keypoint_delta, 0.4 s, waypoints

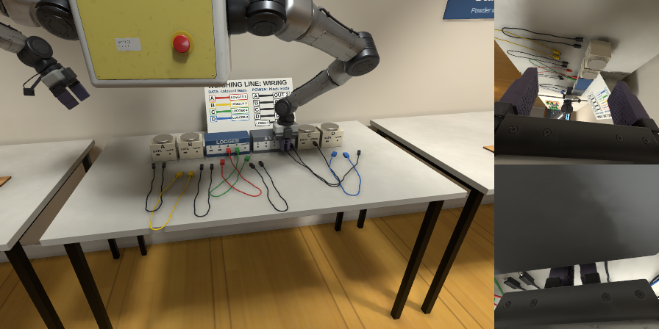R 151 490 1088, 0 100 0, 99 0 16, 12. L -575 241 940, 47 88 7, -15 0 99, 94. Base. Camera 1270, -1 47 88, 100 2 0

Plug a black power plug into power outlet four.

R500500497484500497514500502 L501500501499501500498501500 B500500499
